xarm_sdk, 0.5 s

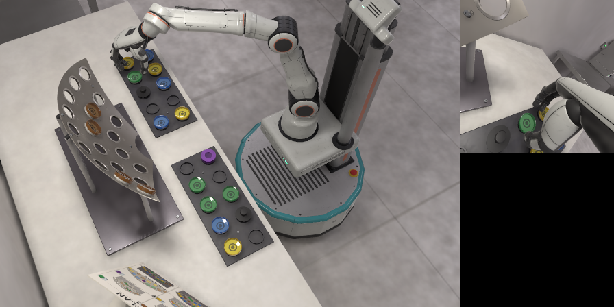R 619 -349 929, 1 1 -100, 64 -76 0, 64, tips 21 24 176, 34 109 178, 9 109 178, -14 57 94, -30 56 84. Base. Camera 888 903 2254, -26 -47 -84, -88 48 0
arm.set_servo_cartesian([618.9, -348.6, 928.5, 179.9, -0.7, 40.1])
arm.set_gripper_position(399)
arm.move_thumb(21.4, 23.6, 176.4)
arm.move_index(33.8, 108.9, 177.8)
arm.move_middle(8.8, 108.9, 178.1)
arm.move_ring(-13.7, 57.3, 93.9)
arm.move_little(-30.0, 56.0, 84.3)
base.move(0.0, 0.0, 0.0)

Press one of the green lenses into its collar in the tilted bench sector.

arm.set_servo_cartesian([618.3, -350.4, 921.3, 179.8, -0.1, 40.1])
arm.move_thumb(21.3, 23.1, 176.4)
arm.move_index(33.7, 108.7, 177.6)
arm.move_ring(-13.8, 57.4, 93.7)
arm.move_little(-29.6, 56.0, 84.3)
base.move(0.1, -0.2, 0.0)
